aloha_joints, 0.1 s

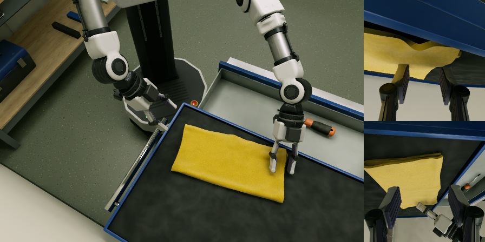R joints 133 -9 87 60 -37 -94, 681 -80 1065, 31 48 -82, -81 58 4, 60. L joints 97 1 30 44 -29 -53, 897 194 984, 67 -33 -66, 37 93 -8, 38. Torso joints 700. Camera 1087 -117 1766, -47 9 -88, 28 96 -5
[1.695, 0.025, 0.525, 0.774, -0.508, -0.926, 0.40, 2.322, -0.151, 1.519, 1.056, -0.648, -1.633, 0.63, 0.700]

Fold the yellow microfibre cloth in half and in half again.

[1.676, 0.024, 0.506, 0.773, -0.508, -0.925, 0.40, 2.321, -0.151, 1.518, 1.055, -0.648, -1.632, 0.63, 0.700]
